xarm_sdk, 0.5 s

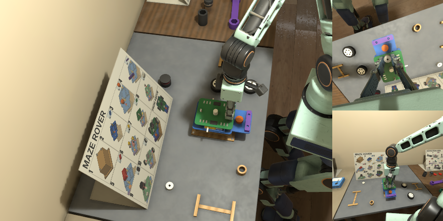R 294 147 122, 0 0 -100, -17 99 0, 24. Base. Camera 148 757 1140, 28 -44 -85, -90 -42 -8
arm.set_servo_cartesian([294.1, 146.6, 122.1, 179.9, -0.1, -170.1])
arm.set_gripper_position(146)
base.move(0.0, 0.0, 0.0)

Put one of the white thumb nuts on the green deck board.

arm.set_servo_cartesian([293.4, 146.9, 119.1, 179.9, -0.1, -170.0])
arm.set_gripper_position(124)
base.move(-0.2, 0.0, 0.0)
